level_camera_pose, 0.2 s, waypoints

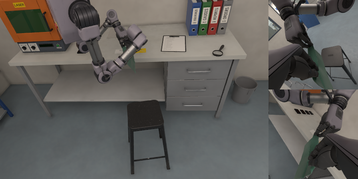R -92 671 1131, 0 100 0, -31 0 95, 0, tips 13 40 125, 21 51 126, 5 50 126, -12 43 56, -28 40 51. L -153 671 1247, 0 100 0, -61 0 79, 0, tips 14 -39 126, 21 -51 126, 5 -49 126, -12 -43 55, -28 -40 51. Base. Camera 1773, -6 67 74, 100 9 0
R477668533500600500469500595000t500500500i500500500m500500500r500500500l500500500 L462668562500600500439500579000t500500500i500500500m500500500r500500500l500500500 B500500500

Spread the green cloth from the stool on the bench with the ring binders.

Rt506538481i498482491m500483489 Lt506460480i498520491m500516489 B520521572
